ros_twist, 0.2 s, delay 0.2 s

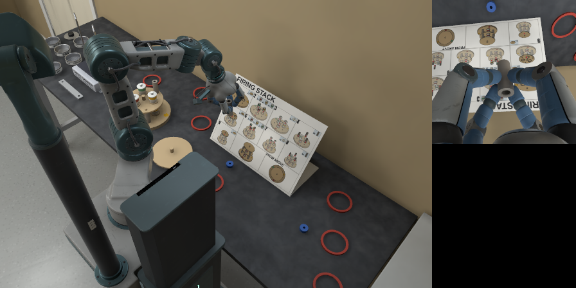R 87 -461 1052, -3 -37 -93, 64 -72 27, 18, tips 0 -18 156, 21 0 157, 0 18 157, -15 0 157. Base. Camera -548 265 1907, 47 -48 -74, -72 -70 0

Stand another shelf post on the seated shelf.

twist: {linear: {x: 0.232, y: 0.068, z: -0.023}, angular: {x: 0.05, y: -0.03, z: -0.07}}
gripper: {position: 0.003}
thumb: {thumb_x: 0.000, thumb_y: 0.000, thumb_z: 0.000}
index: {index_x: -0.010, index_y: -0.005, index_z: -0.005}
middle: {middle_x: 0.000, middle_y: 0.000, middle_z: 0.000}
ring: {ring_x: 0.000, ring_y: 0.000, ring_z: 0.000}
cmd_vel: {linear: {x: 0.000, y: 0.000}, angular: {z: 0.00}}
